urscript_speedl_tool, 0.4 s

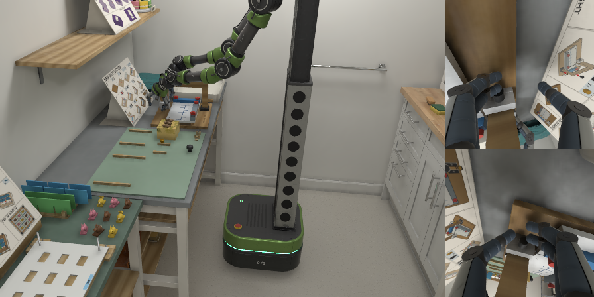R -324 898 2370, -8 90 -44, 94 21 26, 17, tips 0 -16 143, 12 18 145, -12 18 145. L -352 893 2238, -23 93 29, -96 -26 10, 59, tips 0 39 145, 12 -37 147, -12 -38 147. Base. Camera 949, 1 46 89, 100 -3 0

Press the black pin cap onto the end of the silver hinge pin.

speedl(in_tool([-0.020, 0.006, 0.015, -0.14, -0.11, -0.08]), a=5) # right
rq_move(212) # right
set_thumb([0.000, -0.013, 0.006]) # right
set_index([0.000, 0.007, 0.004]) # right
set_middle([0.000, 0.008, 0.004]) # right
speedl(in_tool([0.000, 0.001, 0.000, 0.00, 0.00, 0.00]), a=5) # left
rq_move(133) # left
set_thumb([0.000, 0.000, 0.000]) # left
set_index([0.000, 0.000, 0.000]) # left
set_middle([0.000, 0.000, 0.000]) # left
set_base([0.000, 0.000, 0.000])
